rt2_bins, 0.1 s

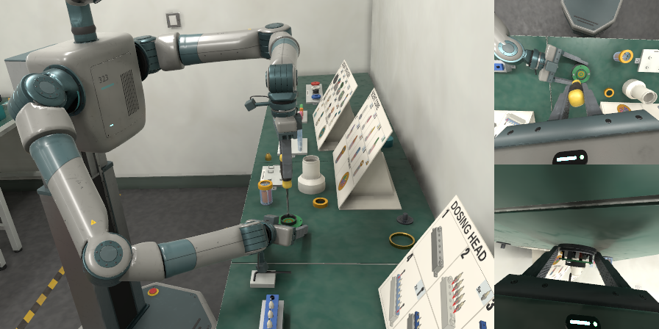R 601 46 18, 8 89 -44, -100 9 0, 91. L 609 31 213, 0 0 -100, -42 91 0, 29. Base. Camera 963 -1026 780, -37 82 -44, 93 37 -9

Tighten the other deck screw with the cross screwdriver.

0 128 128 128 128 128 128 93 127 130 128 128 128 168 255 128 128 128
